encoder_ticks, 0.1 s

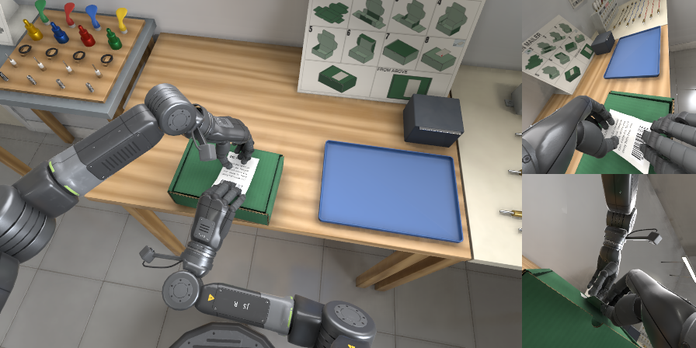R joints 39 15 -78 104 -60 -98 79, 500 -56 897, 80 -32 -50, 49 -11 86, 0, tips 16 40 124, 21 50 125, 4 50 125, -12 46 120, -27 49 109. L joints 80 7 -73 60 81 -65 -6, 571 -70 899, -16 0 -99, -55 83 9, 20, tips 15 -30 125, 21 -64 125, 4 -64 125, -13 -65 122, -28 -67 109. Torso joints 269. Base. Camera 213 -151 1528, 46 3 -89, 4 -100 -1
2494,2221,1165,3230,1369,934,2945,0,16,40,124,21,50,125,4,50,125,-12,46,120,-27,49,109,2955,2129,1215,2733,2972,1313,1982,20,15,-30,125,21,-64,125,4,-64,125,-13,-65,122,-28,-67,109,269,0,0,2048

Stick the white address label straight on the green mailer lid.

2492,2219,1163,3237,1365,928,2939,0,15,49,121,20,44,123,4,48,124,-12,44,118,-27,49,109,2954,2129,1215,2733,2972,1313,1982,20,15,-29,125,21,-65,126,4,-64,125,-13,-65,122,-28,-67,109,269,0,0,2048
